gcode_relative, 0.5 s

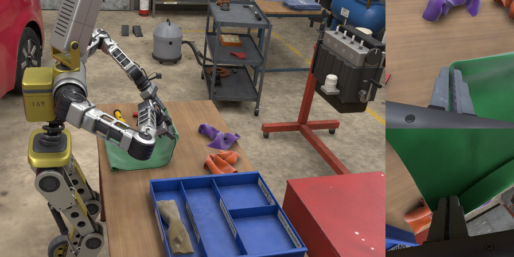R 466 -56 140, 57 22 -79, 5 95 30, 3. L 467 207 147, 61 -23 -76, -36 -93 0, 5. Base. Camera 96 -1705 1130, 24 84 -49, 97 -23 7

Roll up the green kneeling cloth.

T1 G91 G1 X21.4 Y-1.8 Z-25.1 A-1.4 B0.2 C0.2 S0.0
T2 G91 G1 X20.6 Y-1.6 Z-26.5 A0.1 B0.8 C1.2 S6.9
